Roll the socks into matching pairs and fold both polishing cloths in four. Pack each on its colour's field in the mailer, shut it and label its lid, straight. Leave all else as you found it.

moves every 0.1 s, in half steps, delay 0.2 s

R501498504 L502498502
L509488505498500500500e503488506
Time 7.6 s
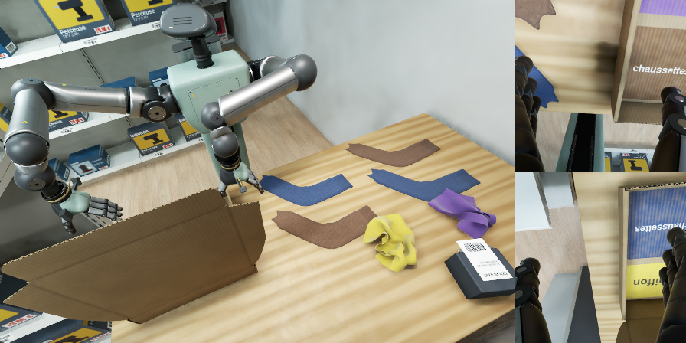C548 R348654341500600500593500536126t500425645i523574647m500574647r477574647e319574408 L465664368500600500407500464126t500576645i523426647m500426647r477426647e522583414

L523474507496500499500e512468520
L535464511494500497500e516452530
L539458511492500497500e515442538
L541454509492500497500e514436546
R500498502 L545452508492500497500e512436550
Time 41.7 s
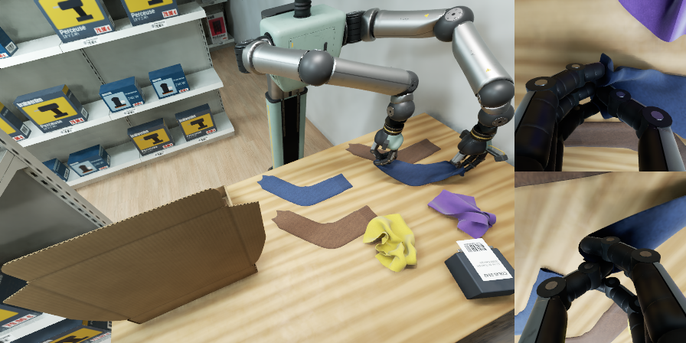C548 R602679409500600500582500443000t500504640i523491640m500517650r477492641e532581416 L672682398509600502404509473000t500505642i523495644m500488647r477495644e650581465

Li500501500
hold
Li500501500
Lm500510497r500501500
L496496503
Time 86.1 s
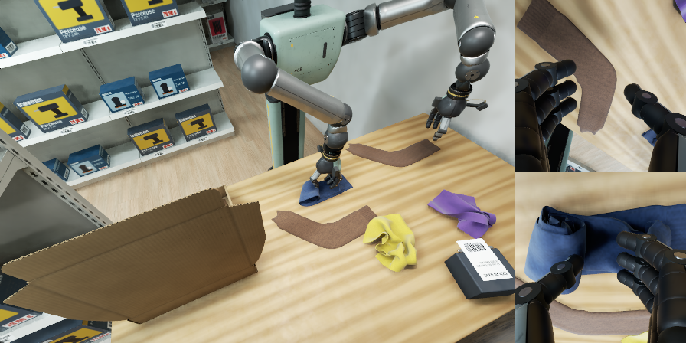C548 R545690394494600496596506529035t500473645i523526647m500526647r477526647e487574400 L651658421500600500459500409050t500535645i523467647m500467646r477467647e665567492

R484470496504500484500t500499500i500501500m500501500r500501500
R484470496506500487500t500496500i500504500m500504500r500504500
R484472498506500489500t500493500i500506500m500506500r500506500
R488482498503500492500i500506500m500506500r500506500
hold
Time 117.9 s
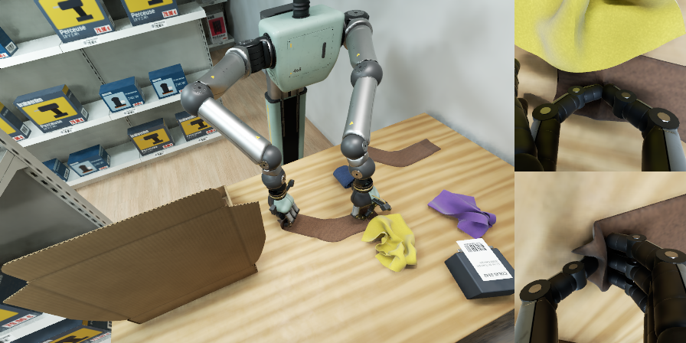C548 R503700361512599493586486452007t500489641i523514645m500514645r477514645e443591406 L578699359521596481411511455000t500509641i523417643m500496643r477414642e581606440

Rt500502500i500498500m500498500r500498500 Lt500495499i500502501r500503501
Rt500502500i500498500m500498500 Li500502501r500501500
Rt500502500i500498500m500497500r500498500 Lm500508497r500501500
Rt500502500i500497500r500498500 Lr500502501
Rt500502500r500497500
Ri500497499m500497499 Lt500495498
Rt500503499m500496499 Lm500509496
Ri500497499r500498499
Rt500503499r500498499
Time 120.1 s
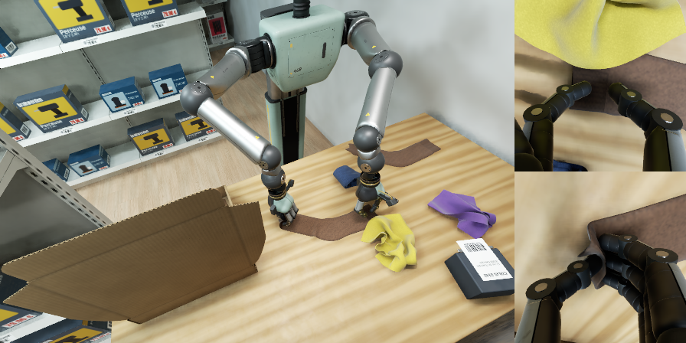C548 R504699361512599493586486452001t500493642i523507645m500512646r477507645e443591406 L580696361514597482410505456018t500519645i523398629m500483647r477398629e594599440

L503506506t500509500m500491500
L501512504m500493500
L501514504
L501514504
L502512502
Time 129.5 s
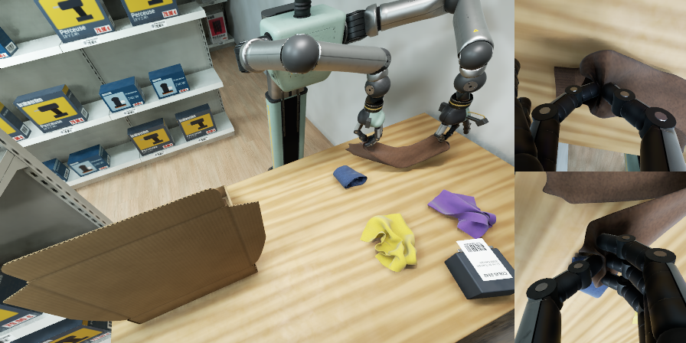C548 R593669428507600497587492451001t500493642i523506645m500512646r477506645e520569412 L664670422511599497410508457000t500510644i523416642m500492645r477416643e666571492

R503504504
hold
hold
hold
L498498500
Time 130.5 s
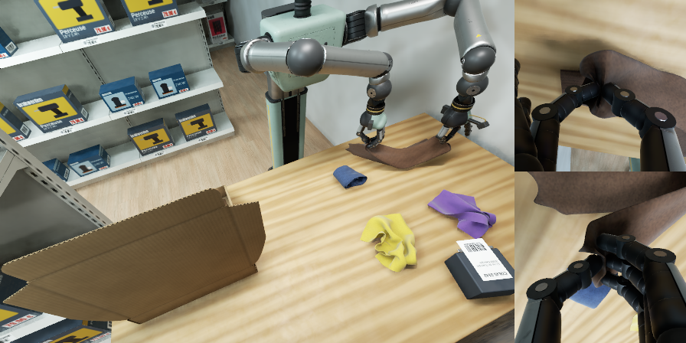C548 R596672429508600496587491451001t500493642i523506645m500512646r477506645e524573413 L667673424510599498410509458000t500510644i523416642m500492645r477416643e667573493

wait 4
R497506506 L497506508
R499516510 L498514512
R498522514 L498522516
R500522516 L498524516
R500524518 L498524518
R500524518 L497524520
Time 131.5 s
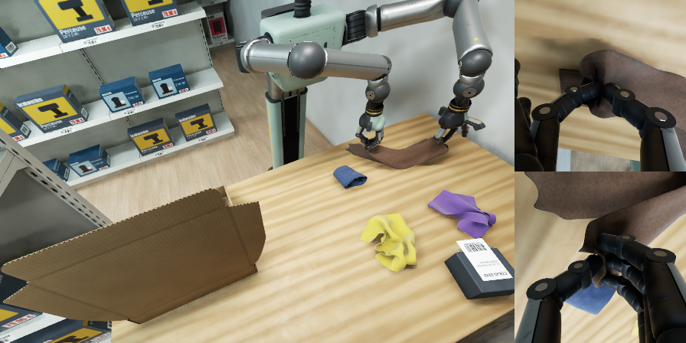C548 R596676431508600496587491451001t500493642i523506645m500512646r477506645e525575413 L667677426510599498410509458000t500510644i523416642m500492645r477416643e668574494

R499526522 L497524524
R499524526 L498522528
R500522530 L500522530e512524520
R500520534 L502522533e515532526
R498520532 L500522530e512530520
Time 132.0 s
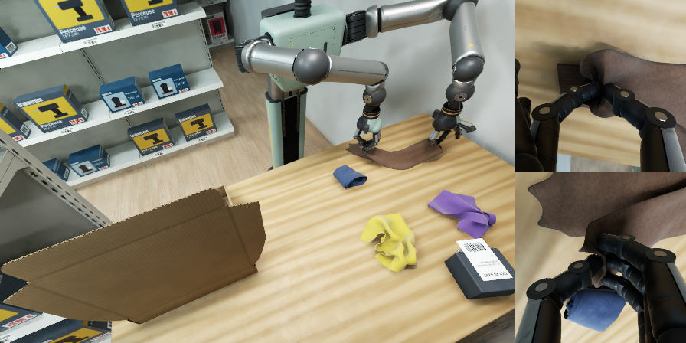C548 R597684437508600496587491451001t500493642i523506645m500512646r477506645e529581414 L667685433510599498410509458000t500510644i523416642m500492645r477416643e671580499

R498522530 L500522528502500500500
R499524526 L499522526
R499524524 L497524522504500503500e505520509
R497524520 L499522520504500503500e505528507
R498522518e506534501 L499520520504500503500
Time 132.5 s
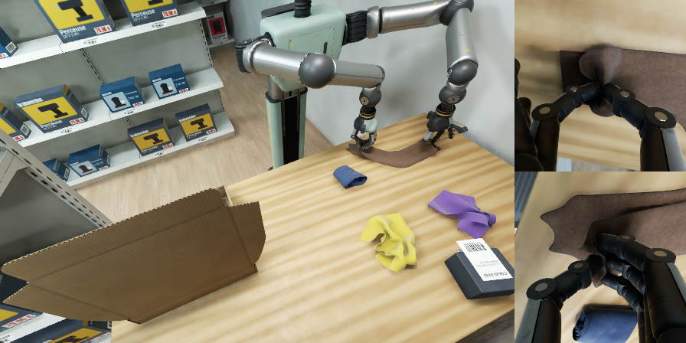C548 R597690444508600496587491451001t500493642i523506645m500512646r477506644e533584416 L668691440510600500410509458000t500510644i523416642m500492645r477416643e674584503

R500520516e506538501 L498518518504500503500
R498518514 L498516512504500501500
R499510508 L499508506
R497502504 L497502504
hold
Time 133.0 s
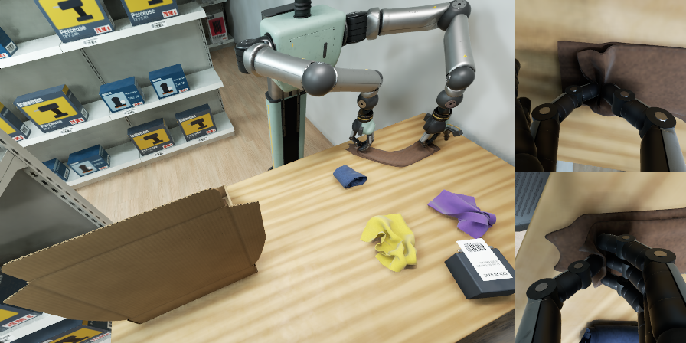C548 R597696449508600496587491451001t500493642i523506645m500512646r477506644e535592417 L668697444508600503409509459000t500510644i523416642m500492645r477416643e674589505

hold
hold
hold
L496496499
L494496499
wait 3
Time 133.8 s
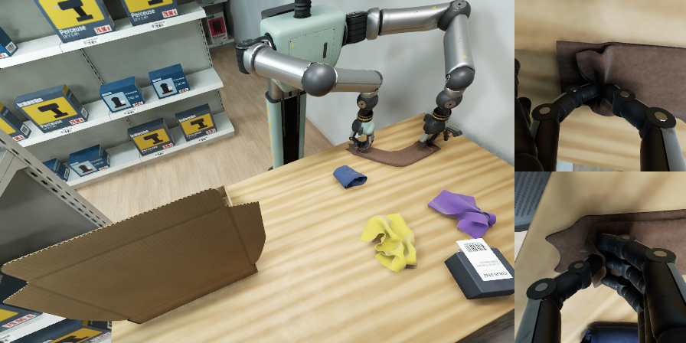C548 R597696449508600496587491451001t500493642i523506645m500512646r477506644e535592417 L668697444508600503409509459000t500510644i523416642m500492645r477416643e674589505

R497500504 L498500502500500502500
R495502505 L500502502499500504500
R495504507 L500504502497498504500
R495504507e500520500 L502504502497500504500
R495504509e499524496 L502504502497500504500
R495502507e498522498 L500502500497500504500r500499499
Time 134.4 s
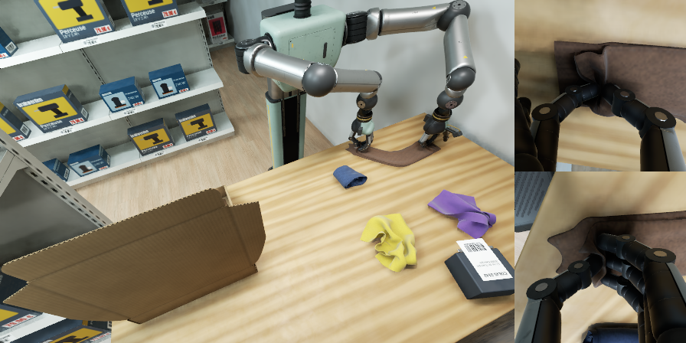C548 R597696450508600496587491451001t500493642i523506645m500512646r477506644e535594417 L668698444505600502409506458000t500510644i523416642m500492645r477416643e675590506

R495500505t500502500i500501501m500495499r500501501 L500500502t500498499i500495497m500503499r500495497
Rt500496502i500504502m500498500r500504502 L501500504500500502500t500502501i500488492m500498501r500487492
R494498503500500502500t500491502i500508502m500502500r500508502 L503498504500500502500t500505501i500487491m500494501r500487491
R492498503t500493502i500505501m500501500r500505501 L503498504500500502500t500504501i500487491m500495501r500487491
R493498505t500491502i500506501m500504500r500507501 L505498505498500502500t500507501i500491492m500491501r500494495
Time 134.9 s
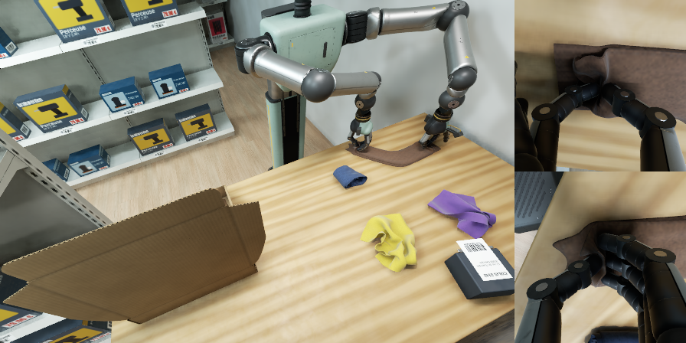C548 R596697451508600496587491451001t500493643i523507645m500512647r477507645e535597417 L669698444503600501409503458001t500511644i523412640m500492645r477411640e675590507

R493498505502500500500t500497501i500502500m500501500r500502500 L505498505497500504500t500504500i500494495m500494501
R491498505502500502500t500495500i500505500m500504500r500505500 L503498506t500507500m500492501
R492498503t500499500i500502500m500501500r500501500 L503498504500500502500r500496496
R493496505t500496500i500505500m500504500r500504500 L503498504498500502500t500508500m500491500r500497497
R491496505502500500500t500498500i500501500m500501500r500501500 L505500505497500504500m500493500r500497497
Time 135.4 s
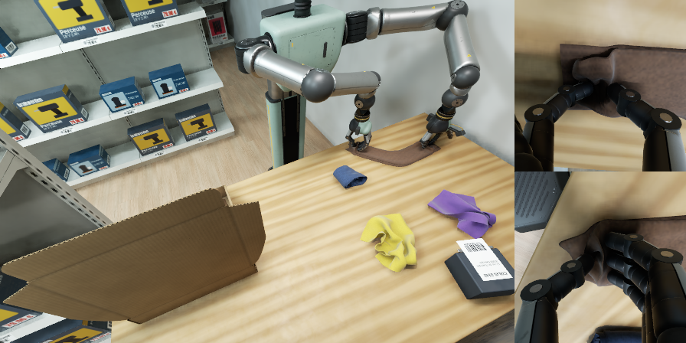C548 R595697452506600497587493451013t500484645i523514647m500514647r477514646e535597416 L671698445500600500409500458015t500517645i523398629m500484646r477400632e676591510

Rt500495500i500504500m500504500r500505500 L505498505t500509500m500491500
R494498503500500502500t500498500i500501500m500501500r500501500 L503498504500500502500m500492501r500497497
R494498503500500502500t500496500i500504500m500504500r500504500 L502500502t500509500m500489501
R496494503t500493500i500506500m500507500r500506500 L502498502t500506500m500487500
R496474501t500490500i500510500m500510500r500510500 L500486502m500489500r500497498
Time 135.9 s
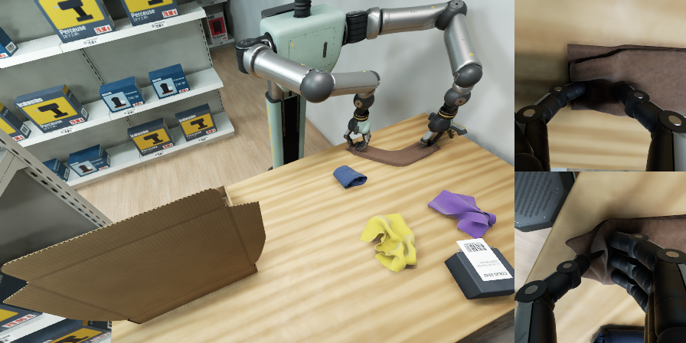C548 R593697453505600497587494451021t500480645i523519647m500519647r477519647e535596416 L672698446497600499409497458035t500528645i523397629m500474646r477400632e676591512

R496452501t500490500i500510500m500510500r500510500 L498472502t500503500
R496442501 L496464501t500501500m500501500r500496497
R498440500e494450499 L496464501m500505500r500498498
R496446497e497438506 L496464499m500506500
R493450493e494448503 L496466499
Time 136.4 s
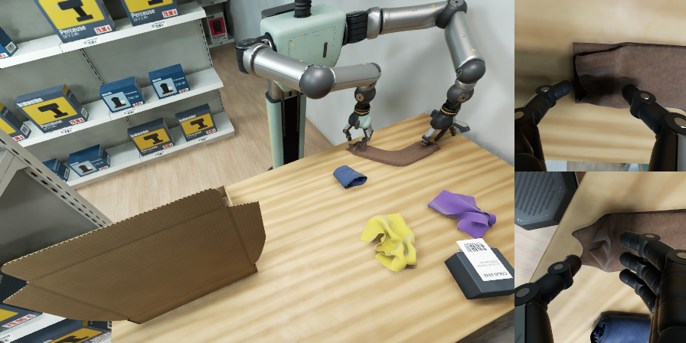C548 R593687453505600497587494451043t500469645i523530647m500530647r477529647e533588415 L673693446497600499409497458051t500533645i523397629m500464647r477397629e676589514

R482452482e475460489 L494466499500504500500r500498498
R468454470e464454485 L488468498500508498500
R455456456e450446481 L482468498501510496500m500501500
R449458445e435454473 L476468497501510496500
R438462433e422470468 L470470500503510496500
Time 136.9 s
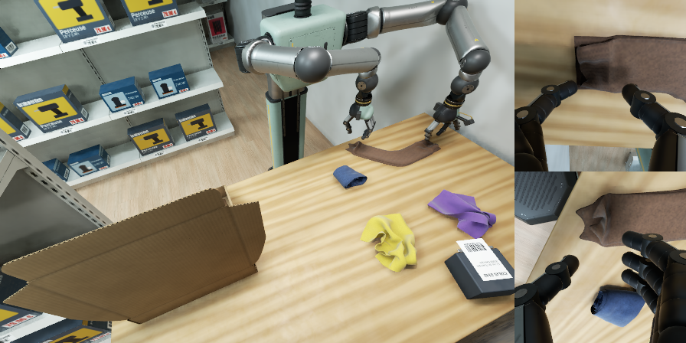C548 R588674447505600497587494451045t500468645i523531647m500531647r477530647e525574413 L671684445498600499408498462046t500533645i523397629m500469647r477400631e676586515

R433466429e414478467 L466472500503510496500
R427470426e407480470 L460474499503510496500
R424474430e408484476 L456476498501510496500
R426476436500498502500e412486482 L454480500501510496500
R431480443500494502500e423488490 L454482500500508498500
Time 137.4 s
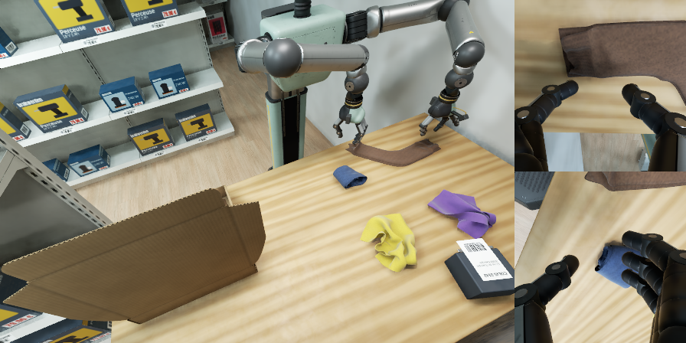C548 R571664428505600497587494451045t500468645i523531647m500531647r477530647e500567405 L663677445502600500404502471046t500533645i523397629m500469647r477399631e675583513

R433486443500490502500 L456486498502508498500
R433490445500488502500 L458488499502508498500e490478470
R431492445500488502500 L458490499500506498500e488470472
R429494444502490502500e432478509 L460492499500506498500
R426492446502490502500e435476516 L474496501
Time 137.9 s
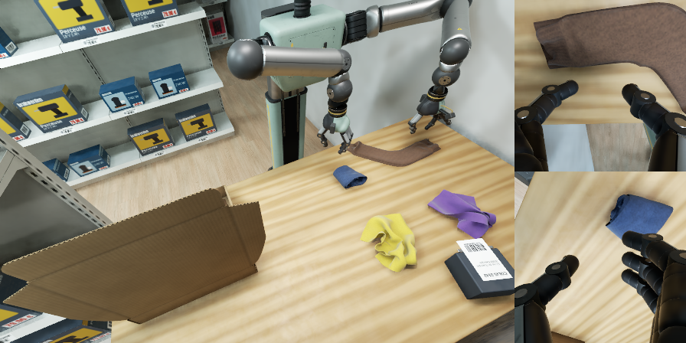C548 R552660413504600498590495458045t500468645i523531647m500531647r477530647e478565403 L651674444504600501402504478046t500533645i523397629m500469647r477399631e673578507

R428490446500488502500e436488514
R428492450500488502500
R429492454500490502500
R427494454500490502500 L498498502
R431494457500490502500
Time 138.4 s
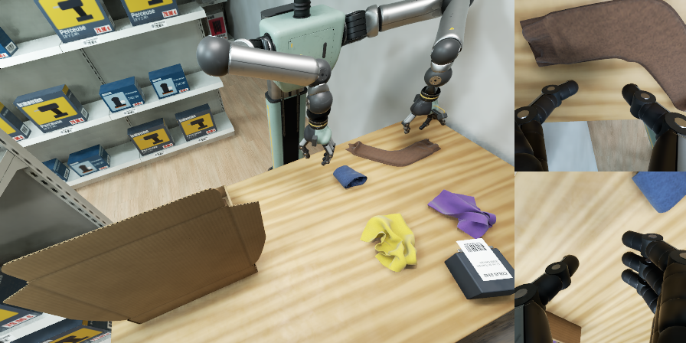C548 R533659398503600500594497467045t500468645i523531647m500531647r477530647e459562407 L647673444505600501402505480046t500533645i523397629m500469647r477399631e673577506

R433494459500490502500e456500514
R433496459500490502500e460500515
R435496457500490502500e464504513
R437496459500492502500e470506512
R442496464500492502500
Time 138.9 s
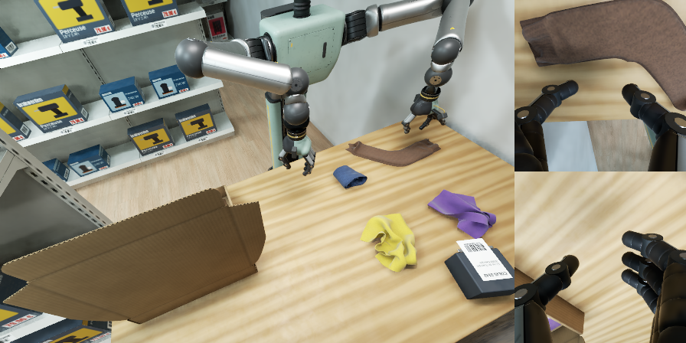C548 R514658386502600500597498477045t500468645i523531647m500531647r477530647e446564411 L647673444505600501402505480046t500533645i523397629m500469647r477399631e673577506

R444500466500492502500
R447500471500492502500
R453498474500494502500
R472496486
R490498497
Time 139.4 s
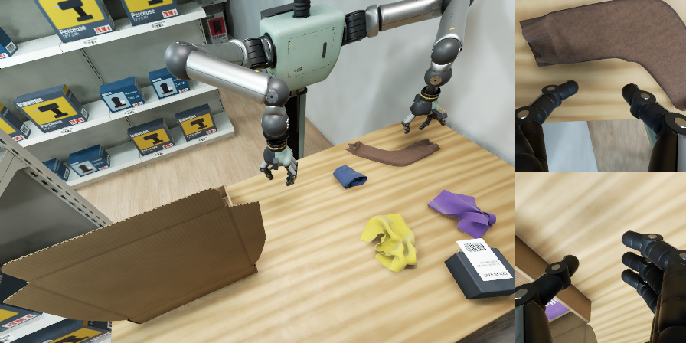C548 R499657376501600501599500484045t500468645i523531647m500531647r477530647e438566414 L647673444505600501402505480046t500533645i523397629m500469647r477399631e673577506

hold
hold
hold
hold
R499498504
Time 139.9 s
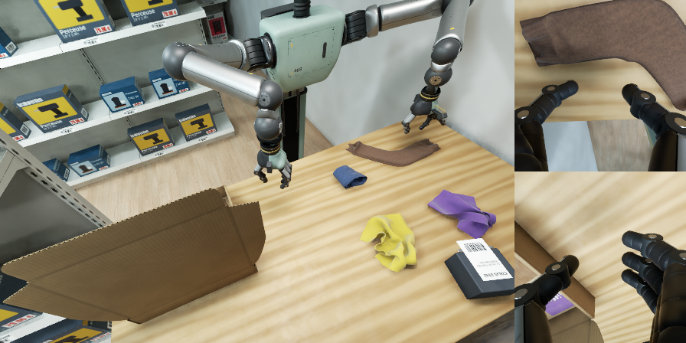C548 R497657375500600501599500485045t500468645i523531647m500531647r477530647e437566415 L647673444505600501402505480046t500533645i523397629m500469647r477399631e673577506

R501498504
L501500504
hold
L500498502
hold
Lt500502501i500501501m500498500r500498498
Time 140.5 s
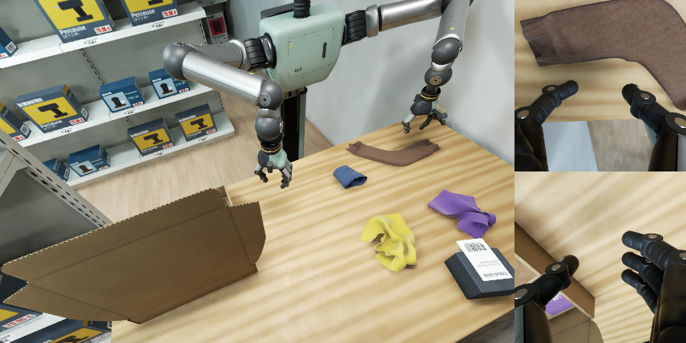C548 R497657375500600501599500485045t500468645i523531647m500531647r477530647e438566415 L647673444505600501402505480046t500533645i523397629m500469647r477399631e673577506

Lt500512504i500508507m500488503r500505504
Lt500524504i500518513m500472503r500514510
Lt500535501i500522514m500467501r500521513
Lt500532498i500519511m500469497r500516509
Li500514507m500480497
Lt500513496r500501499
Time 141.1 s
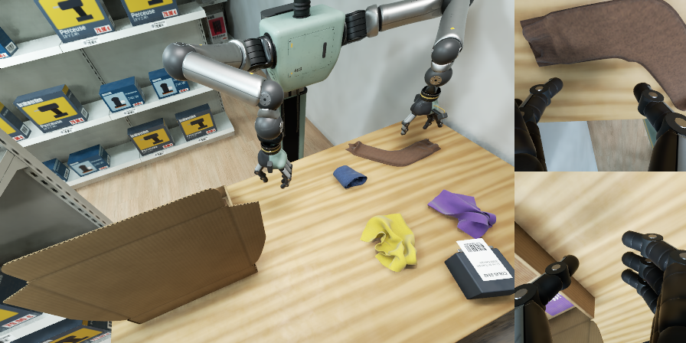C548 R497657375500600501599500485045t500468645i523531647m500531647r477530647e438566415 L647673444505600501402505480098t500557649i523415642m500441650r477418644e673577506

Lt500508498i500505502m500496499r500497498
Lt500504498r500496497
L487500504500504500500t500499499i500504500m500503500r500502498
L466500512500508500500t500497500i500502500m500501500r500500498
L448502515500512498500t500500499
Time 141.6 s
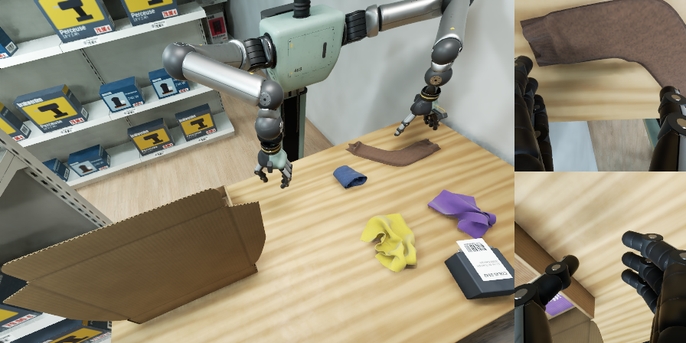C548 R497657375500600501599500485045t500468645i523531647m500531647r477530647e438566415 L647673444505600501402505480126t500575645i523426647m500426647r477427649e673577506

L439502518500516498500t500498500i500502500m500503500r500501498
L435502520500518500500t500495500i500506500m500507500r500506499
L435504520500518500500t500491500i500509500m500510500r500509500
L435506520500518500500t500489499i500511499m500510499r500510499e487492464
L433506517500520500500t500491499i500510499m500509499r500510499e481488457
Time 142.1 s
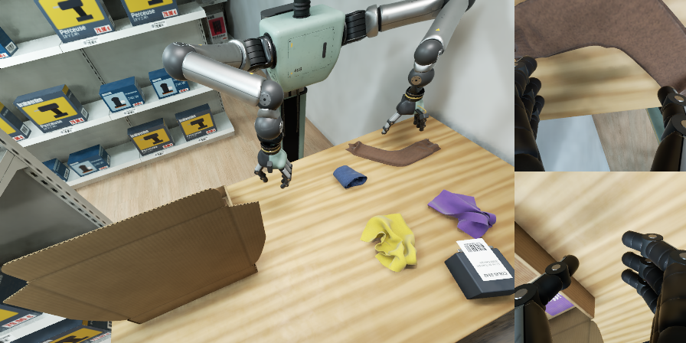C548 R497657375500600501599500485045t500468645i523531647m500531647r477530647e438566415 L634674448506600500400506493122t500571645i523431647m500431647r477431647e671576501

L433506516500522500500t500493499i500510499m500510499r500510499e482492455
L436508514500522500500t500494500i500505500m500504500r500504500e478496451
L440510512500520500500t500494500i500506500m500505500r500505500e474500448
L442514511500522500500t500493500i500506500m500506500r500506500e474502448
L447516507500522500500t500492500i500509500m500509500r500509500e471506448
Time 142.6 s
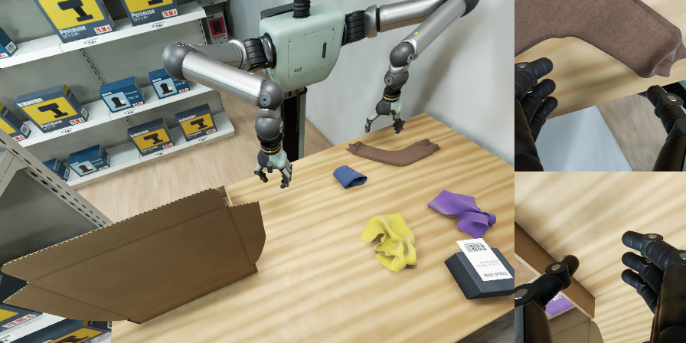C548 R497657375500600501599500485045t500468645i523531647m500531647r477530647e438566415 L616676452507600499401507512095t500559645i523446646m500446646r477446646e666574490

L451518504500522500500t500491500i500510500m500510500r500510500e470508450
L458520501498520500500t500491500i500511500m500511500r500511500e472510454
L464522497498520498500t500492500i500511500m500511500r500511500
L468530496499520496500t500493500i500511500m500511500r500511500
L470540496499518496500t500493500i500505500m500505500r500505500
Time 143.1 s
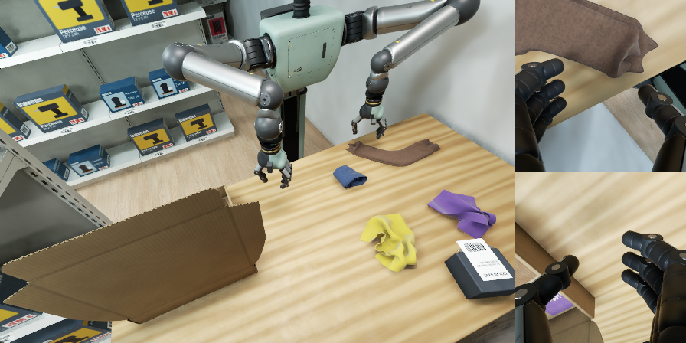C548 R497657375500600501599500485045t500468645i523531647m500531647r477530647e438566415 L602681453507600498405508532075t500549645i523457646m500456646r477457646e658575476

L474544497497516496500t500492500i500505500m500505500r500505500
L480542497496514497500t500490500i500505500m500505500r500505500
L486534500498510498500t500490500
L496522501t500498500i500502500m500502500r500502500
L500514502t500494499i500504500m500504500r500504500
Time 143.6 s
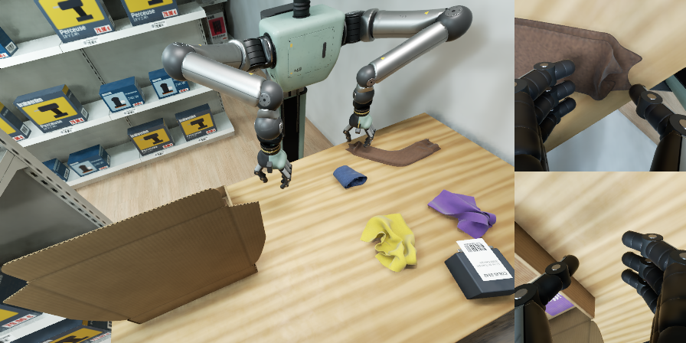C548 R497657375500600501599500485045t500468645i523531647m500531647r477530647e438566415 L594691451510599494412512547054t500539645i523467646m500467647r477467647e649582463

L501514504t500498500i500501500m500501500r500501500
L502516502t500497500m500501500
L500518502t500493499i500503500m500503500r500503500
L500516502t500499500i500499500m500499500r500499500
L502512502m500499500r500499500
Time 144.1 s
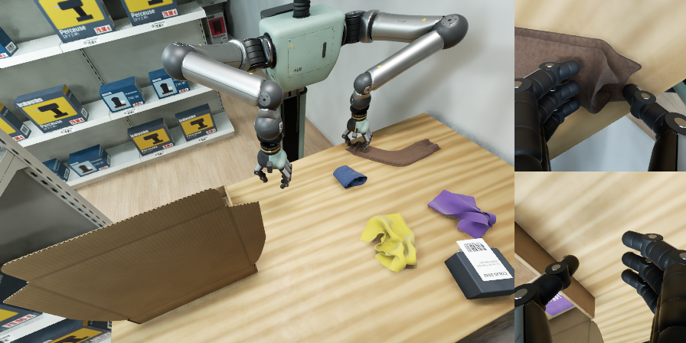C548 R497657375500600501599500485045t500468645i523531647m500531647r477530647e438566415 L594697451511599494413512548044t500532645i523471646m500471647r477471647e647588461

L502510500m500499500r500499500
L504510501
L504510501t500503501
hold
L504510501498500498500t500504502
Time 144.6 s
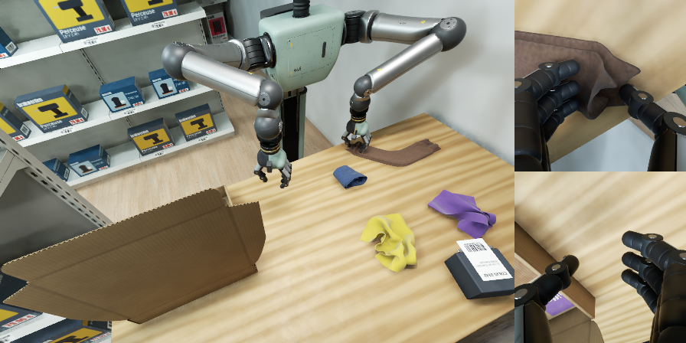C548 R496657375500600501599500485045t500468645i523531647m500531647r477530647e438566415 L593699451510599494413512548041t500529644i523471646m500471647r477471647e648589461

Lt500501502i500502500m500502500r500502500
Lt500500501i500501500
L506510501t500495499i500503499m500504499r500504499
L508512499497500496500t500490498i500506499m500506499r500506499
L508512497497500494500
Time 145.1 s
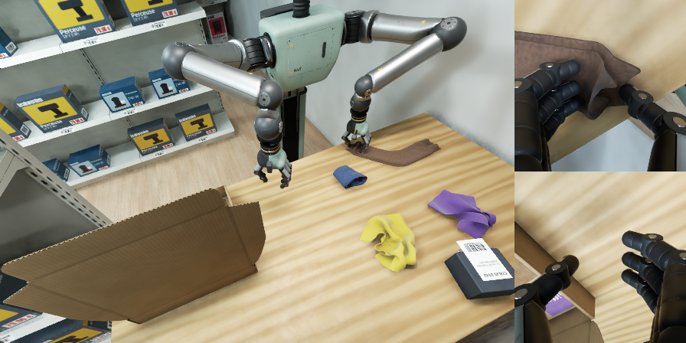C548 R496657375500600501599500485045t500468645i523531647m500531647r477530647e438566415 L593699451509599495413511549039t500529644i523472646m500472646r477472646e648589462

L510510497497498494500
L510508499497498494500t500493500i500504500m500504500r500504500
L508508499497500494500t500495500i500504500m500504500
L508508499m500504500r500504500
L508506499497500496500t500496501i500503500m500504500
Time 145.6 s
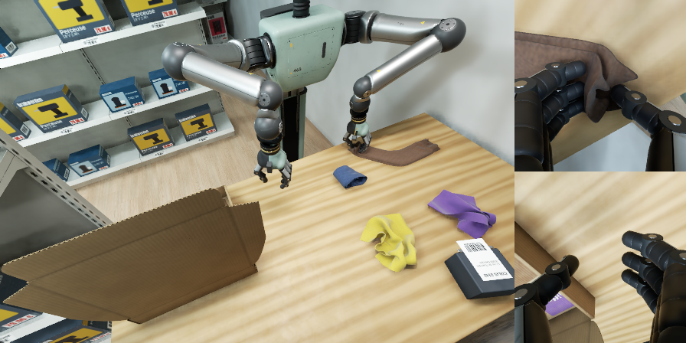C548 R496657375500600501599500485045t500468645i523531647m500531647r477530647e438566415 L594699450513599493414515548022t500518641i523479645m500479646r477479646e646589460

L508506499497500496500i500503500r500503500
L508506499499500496500t500497501i500503500m500503500r500503500
L508506499499500496500t500497501i500503500m500503500r500503500
Lt500497500i500503500m500503500r500503500
L506506501t500497500i500503500m500503500r500503500
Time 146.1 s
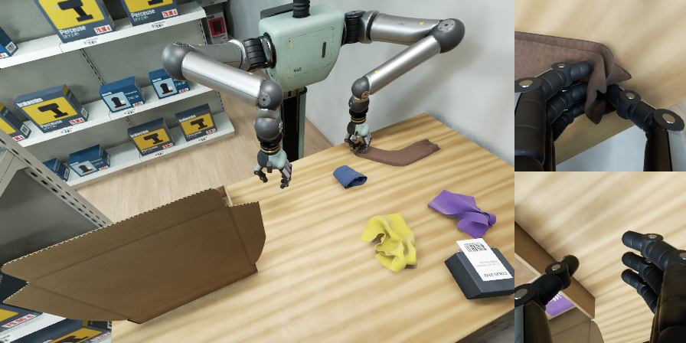C548 R496657375500600501599500485045t500468645i523531647m500531647r477530647e438566415 L595700450516598491414518548011t500513641i523483645m500484645r477484645e645589459

L506506501i500503500m500503500r500503500
Lt500498500
Lt500498500i500502500m500502500r500502500
Lt500497500i500502500m500502500r500502500
hold
Li500502500m500502500
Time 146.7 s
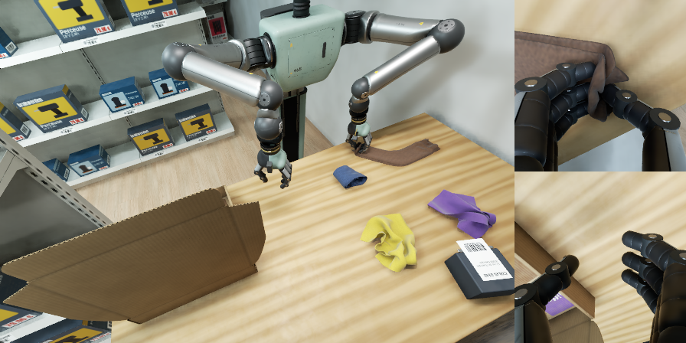C548 R497657375500600501599500485045t500468645i523531647m500531647r477530647e438566415 L596700449517598490415519548004t500509642i523488645m500488645r477489645e645589459

Li500503500m500503500r500502500
Lt500497500
Lr500502500
Lm500503500r500502500
Lt500498500
Lt500499500i500502500
Lt500501501i500501500m500502500r500500501
Lt500502501m500501500
Lt500500501m500502500r500501500
Lt500497499i500503499m500504499r500503499
Lt500496498i500504499m500505499
Lr500503499
L504504503502498502500
L506498503505498509500
R502498502 L506492501508500515500
L506486501512500520500
L508482499511500522500t500495499
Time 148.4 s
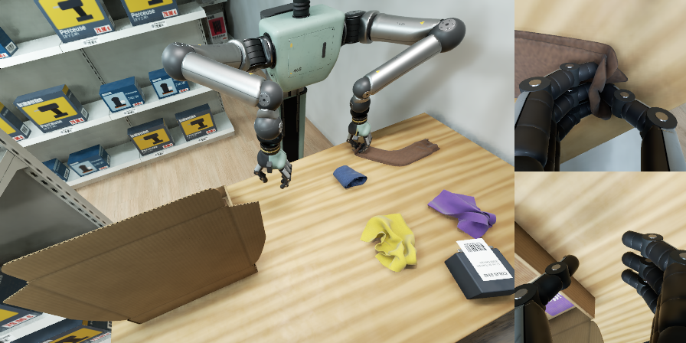C548 R496657375500600501599500485045t500468645i523531647m500531647r477530647e438566415 L597699449513599493414515548003t500509642i523490645m500488646r477491645e650588463

L508480497511500524500r500501500e545490554
L508484497513500526500e540492552
L511488495515500526500t500495498i500502500m500506499r500502500e534500547
L515490494515500526500
L517490494515500526500t500494498i500503500m500506498
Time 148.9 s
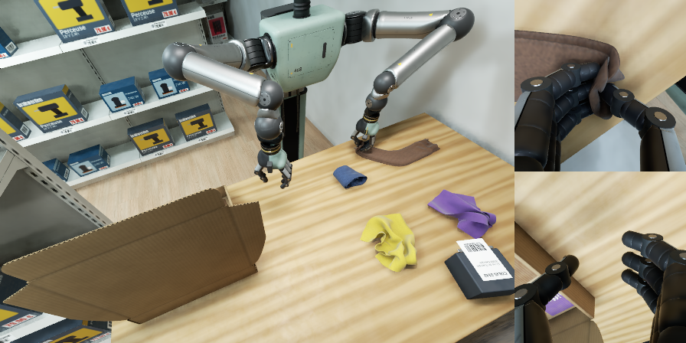C548 R497657375500600501599500485045t500468645i523531647m500531647r477530647e438566415 L598695448492600505413490548003t500509643i523491645m500488646r477492645e661586477

L517492494515500526500m500507498r500502500
L517496492514500528500
L519498492514500528500
L519498492515500526500t500495498m500506498
L517500492513500526500t500497499r500499501
